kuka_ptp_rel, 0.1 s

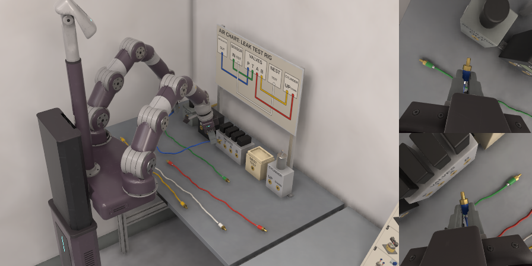R joints -29 43 14 76 -21 41 71, 538 15 121, 24 -13 -96, -47 -88 1, 13. L joints 16 40 6 96 -4 23 9, 534 333 118, 24 10 -97, 38 -92 0, 13. Torso joints 756. Base. Camera -612 -1555 1438, 47 69 -55, 83 -56 0

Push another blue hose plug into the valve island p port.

R: PTP_REL {A1 -1.18, A2 1.79, A3 -0.70, A4 -1.91, A5 1.04, A6 0.36, A7 -3.77}
R: GRIP(0.0)
L: PTP_REL {A1 0.93, A2 0.84, A3 -0.03, A4 -0.83, A5 2.46, A6 0.32, A7 -6.14}
L: GRIP(0.2)
